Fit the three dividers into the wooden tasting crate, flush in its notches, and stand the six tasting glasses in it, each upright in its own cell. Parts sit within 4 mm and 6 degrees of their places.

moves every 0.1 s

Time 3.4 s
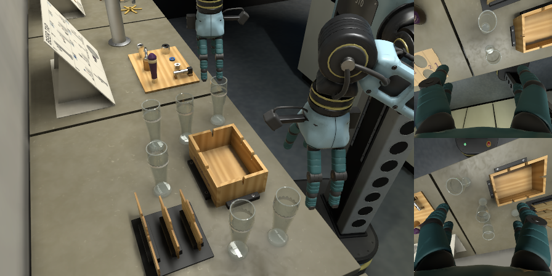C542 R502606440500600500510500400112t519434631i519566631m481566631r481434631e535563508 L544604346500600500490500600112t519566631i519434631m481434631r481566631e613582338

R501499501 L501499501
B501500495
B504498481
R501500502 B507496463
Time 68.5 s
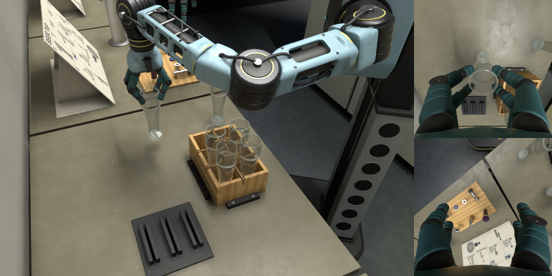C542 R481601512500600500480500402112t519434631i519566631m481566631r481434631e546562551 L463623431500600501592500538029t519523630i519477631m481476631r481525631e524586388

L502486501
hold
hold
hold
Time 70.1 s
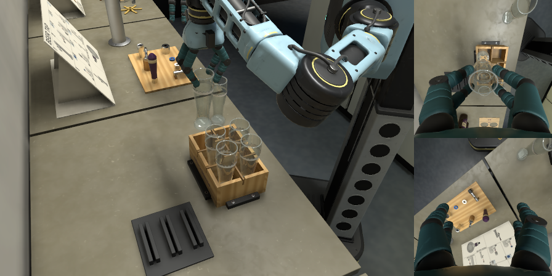C542 R481601512500600500480500402112t519434631i519566631m481566631r481434631e546562551 L499603416499600501592501538029t519523630i519477631m481476631r481525631e544575362

L506546499
L503553500
L502553500
L503549501
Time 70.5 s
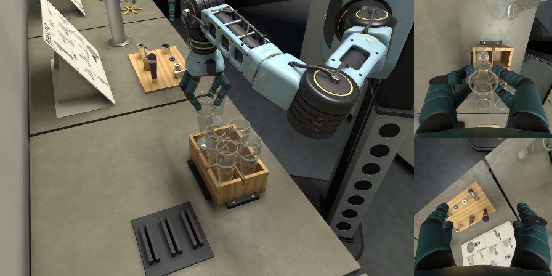C542 R481601512500600500480500402112t519434631i519566631m481566631r481434631e546562551 L499621416500600500592499538029t519523630i519477631m481476631r481525631e548579359

L503542501500500500500
L502534501
L501524500
L501516500
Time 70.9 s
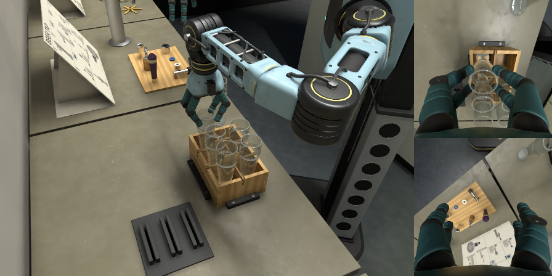C542 R481601512500600500480500402112t519434631i519566631m481566631r481434631e546562551 L499632416501600500592499538029t519523630i519477631m481476631r481525631e549582359

hold
L502503501
hold
hold
Lt499491498i501517494m501518494r501481494
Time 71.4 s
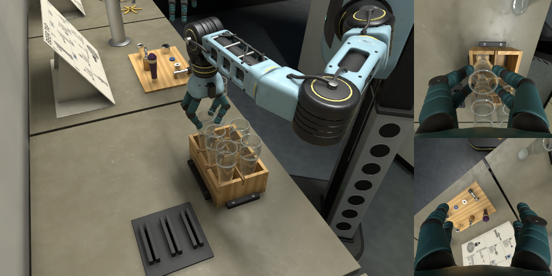C542 R481601512500600500480500402112t519434631i519566631m481566631r481434631e546562551 L499633416500600500592500538029t519522630i519477631m481476631r481525631e549582358

hold
Lt500496499i500509497m500509497r500490497
Lt500499500i500499500m500500501r500499500
L502500500t500502500i500498500m500498500r500502500
L502499500t500503500i500498500m500498500r500503500
L501488500
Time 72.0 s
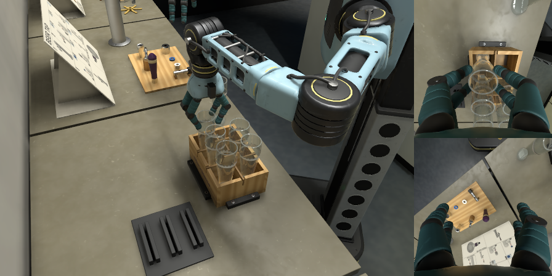C542 R481601512500600500480500402112t519434631i519566631m481566631r481434631e546562551 L500633416501600500592499538035t519525630i519474631m481473631r481527631e550583358

L501470501i500499500e496491502
L504462512t500508500i500491500m500492500r500507500
L508470530t500508500r500507500
L513484548m500493500
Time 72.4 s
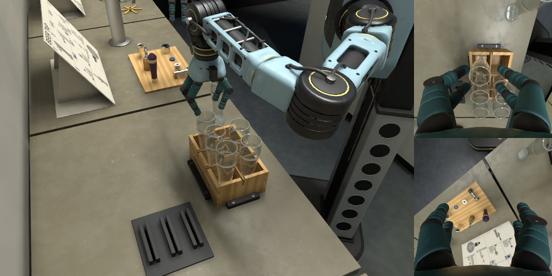C542 R481601512500600500480500402112t519434631i519566631m481566631r481434631e546562551 L501623421500600500592500538049t519533630i519467631m481467631r481533631e547580360

L515492559t500503501
L516496563
L516496564
L517497564e464501545
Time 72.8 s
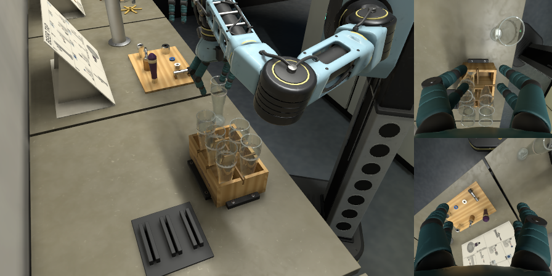C542 R481601512500600500480500402112t519434631i519566631m481566631r481434631e546562551 L505622441501600500592500538053t519535631i519466631m481465631r481534631e535582370

L517497564e467500546
L516502557e473501543
L513512545e481505534
L509515530
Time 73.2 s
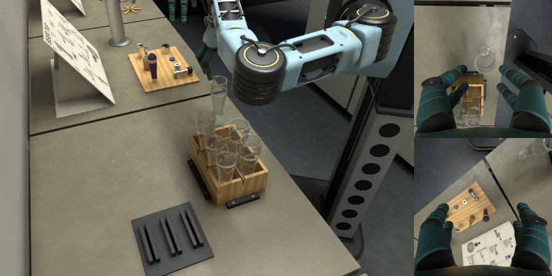C542 R481602512500600500480500402112t519434631i519566631m481566631r481434631e546562551 L509623459501600500592499538053t519535631i519466631m481465631r481534631e525582385

L505512516
hold
hold
hold
L501500500
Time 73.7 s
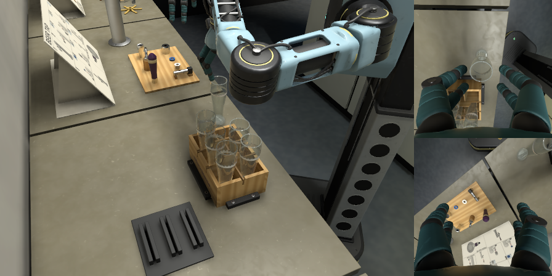C542 R481601512500600500480500402112t519434631i519566631m481566631r481434631e546562551 L510626462501600500592499538053t519535631i519466631m481465631r481534631e524583388

hold
hold
hold
L500500499
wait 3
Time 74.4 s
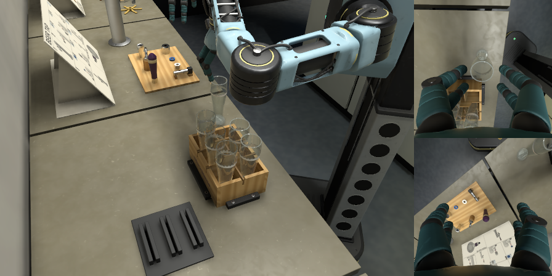C542 R481601512500600500480500402112t519434631i519566631m481566631r481434631e546562551 L509626461501600500592499538053t519535631i519466631m481465631r481534631e524583387

hold
L501511500
L500522500t500495500i500505501m500505500r500495500
L500526500
L500522500t500495500i500505500m500505500r500495500
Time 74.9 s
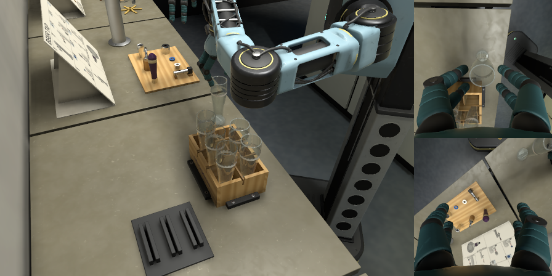C542 R481601512500600500480500402112t519434631i519566631m481566631r481434631e546562551 L509631461501600500592499538047t519531631i519469631m481468631r481532631e524585387

L501513500t500495500i500505500m500505500r500495500
L501506500500500501500t500494500i500506500m500505500r500495500
Lt500494500m500505500r500495500
Lt500497500i500505500m500505500r500495500
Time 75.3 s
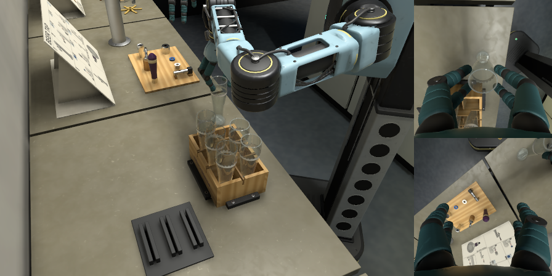C542 R481601512500600500480500402112t519434631i519566631m481566631r481434631e546562551 L509635461500600500592500538036t519526632i519473631m481473631r481526631e525587387

Lt500500499i500500499m500501500r500495500
Lt500495499i500506499m500505499r500496499
Lt500490498i500513497m500512497r500489497
Lt500490497i500515496m500514496r500488496
hold
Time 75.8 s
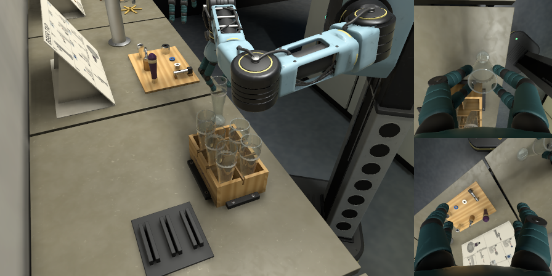C542 R481601512500600500480500402112t519434631i519566631m481566631r481434631e546562551 L509635461500600500592500538033t519523631i519475631m481475631r481524631e525587387

Li500514496
L501493500t499492498
L501481501r500488497
L501467501
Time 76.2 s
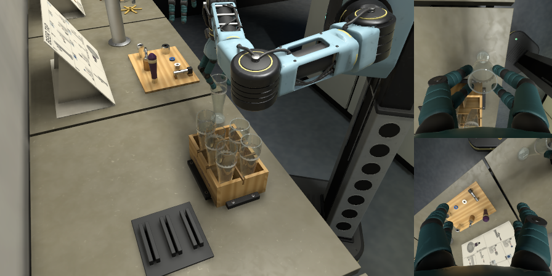C542 R481601512500600500480500402112t519434631i519566631m481566631r481434631e546562551 L509632461500600500592500538032t519523631i519475631m481475631r481524631e525586387

L501456501
L501458500i500515496m500514496
L502472500t499490497i500516495m500515495r500486495
Lt499489497i500518495m500517495r500484495
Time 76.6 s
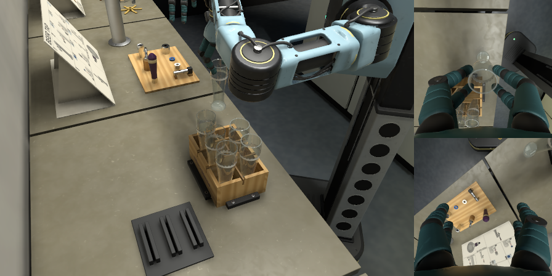C542 R481601512500600500480500402112t519434631i519566631m481566631r481434631e546562551 L509620461500600501592500538032t519523631i519475631m481475631r481524631e524582388

L501495500i500519494m500518494r500483494
Lr500483495
hold
L502498499
L503492487
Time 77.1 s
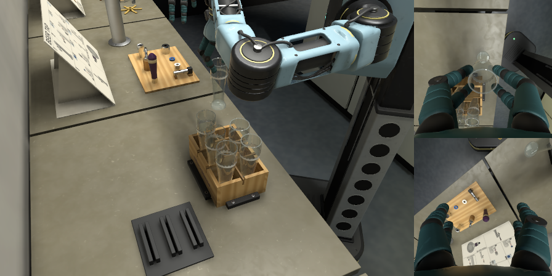C542 R481601512500600500480500402112t519434631i519566631m481566631r481434631e546562551 L509620461500600500592500538032t519523631i519475631m481476631r481524631e524581388

L505484473
L506476459e518489465
L507471450
L508469446
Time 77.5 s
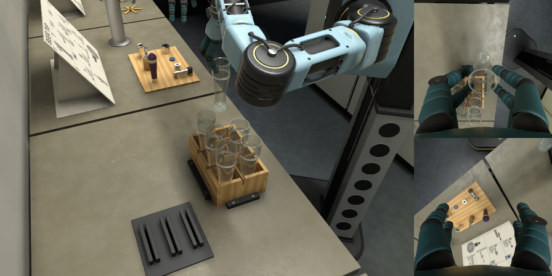C542 R481601512500600500480500402112t519434631i519566631m481566631r481434631e546562551 L510613450500600501592500538032t519523631i519475631m481476631r481524631e529578378

L508468445
L508469445
L508471447
L508479453
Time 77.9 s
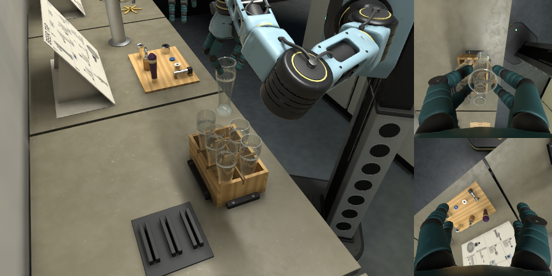C542 R481601512500600500480500402112t519434631i519566631m481566631r481434631e546562551 L513604432499600501592500538032t519523631i519475631m481476631r481524631e540576366

L507490461
L504511475
L503531487
L502546496500500500500
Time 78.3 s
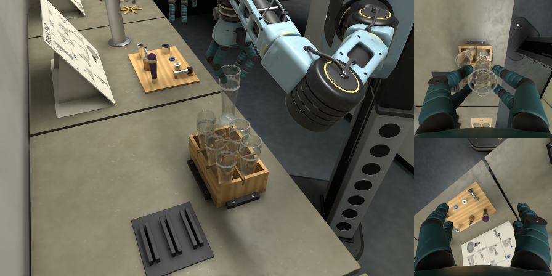C542 R481601512500600500480500402112t519434631i519566631m481566631r481434631e546562551 L514605422500600501592500539032t519523631i519475631m481476631r481524631e549576359

L502553499
L502553500
L502549500
L502542501
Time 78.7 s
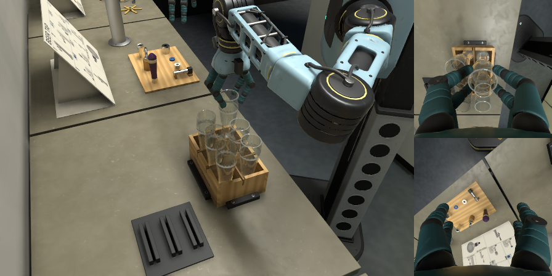C542 R481601512500600500480500402112t519434631i519566631m481566631r481434631e546562551 L514623422500600501592500539032t519523631i519475631m481476631r481524631e553580356

L502534501
L501524501
L501516501
hold
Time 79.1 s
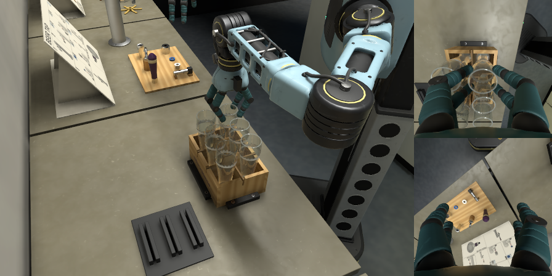C542 R481601512500600500480500402112t519434631i519566631m481566631r481434631e546562551 L514632422500600501592500538032t519523631i519475631m481476631r481524631e554582356

hold
L502501500
hold
L501501500
hold
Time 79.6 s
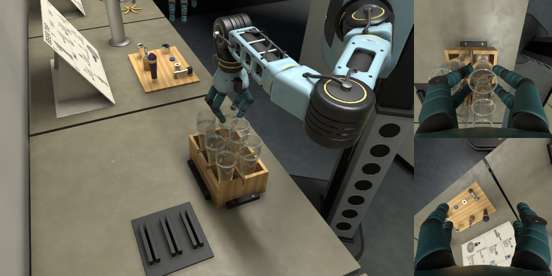C542 R481601512500600500480500402112t519434631i519566631m481566631r481434631e546562551 L514633422499600501592500538033t519524631i519475631m481476631r481524631e554582356

Lt500494499i500510498m500509498r500491498
Lt500499500i500499500m500499500r500499500
L501500500t500502500i500498500m500498500r500502500
L501499500t500503500i500497500m500498500r500503500
L501489500i500499500m500499500r500502500
L501470501m500499500
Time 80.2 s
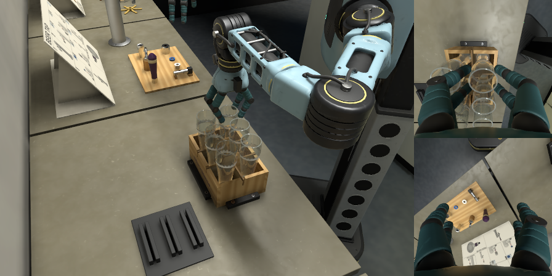C542 R481602512500600500480500402112t519434631i519566631m481566631r481434631e546562551 L514631422500600501592500538038t519527631i519472631m481473631r481527631e554582356

L502455497t500508500i500493500m500492500r500508500
L503450490t499508500
L503451483
L503453479499500499500i500497500
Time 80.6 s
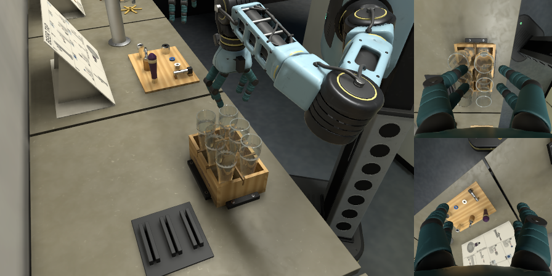C542 R481601512500600500480500402112t519434631i519566631m481566631r481434631e546562551 L515616418499600501592500538052t518534631i519466631m481466631r481534631e555579355

L503457479i500498500
L503462482
L502471487
hold
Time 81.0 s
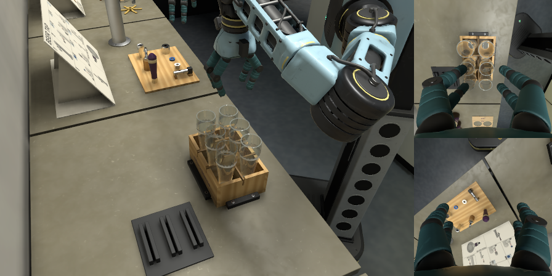C542 R481601512500600500480500402112t519434631i519566631m481566631r481434631e546562551 L515604413500600501592500538053t518535631i519465631m481466631r481534631e557576354

L502492497
hold
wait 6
L501499502
hold
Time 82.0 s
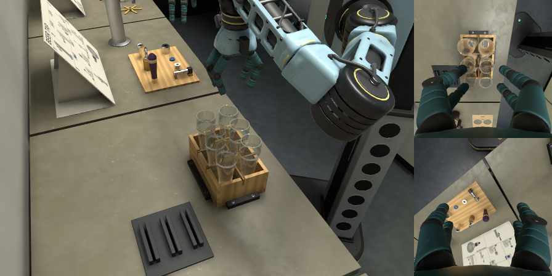C542 R481601512500600500480500402112t519434631i519566631m481566631r481434631e546562551 L515603412500600501592500538053t518535631i519465631m481466631r481534631e557576354

hold
hold
hold
hold
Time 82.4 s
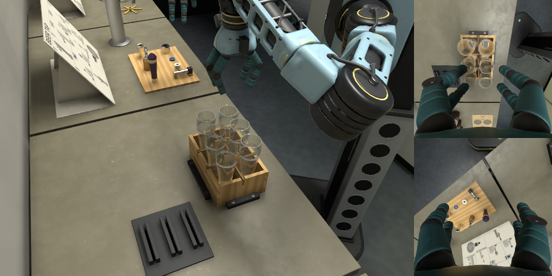C542 R481601512500600500480500402112t519434631i519566631m481566631r481434631e546562551 L515603412500600501592500538053t518535631i519465631m481466631r481534631e557576354

hold
hold
hold
hold
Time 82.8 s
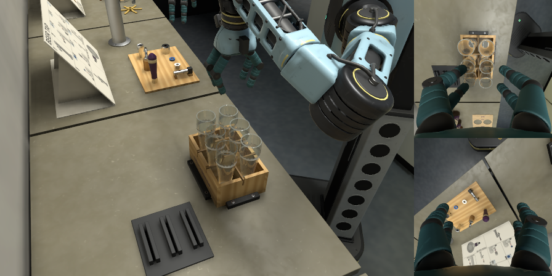C542 R481601512500600500480500402112t519434631i519566631m481566631r481434631e546562551 L515603412500600501592500538053t518535631i519465631m481466631r481534631e557576354

done
